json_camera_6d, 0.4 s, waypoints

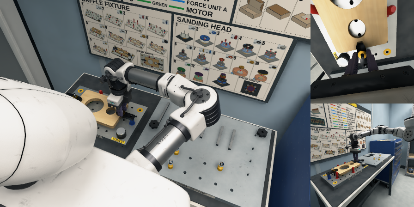R -138 31 1052, 1 67 74, 39 -68 62, 22. Base. Camera 887, 0 -67 -74
{"arm": {"position": [-0.138, 0.031, 1.052], "rotation": [-0.919, -0.288, 0.269, 0.394, -0.680, 0.618], "gripper": 0.022}, "base": [0.000, 0.000, 0.000]}

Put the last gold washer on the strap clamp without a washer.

{"arm": {"position": [-0.138, 0.033, 1.054], "rotation": [-0.919, -0.288, 0.268, 0.393, -0.681, 0.618], "gripper": 0.037}, "base": [0.000, 0.000, 0.000]}
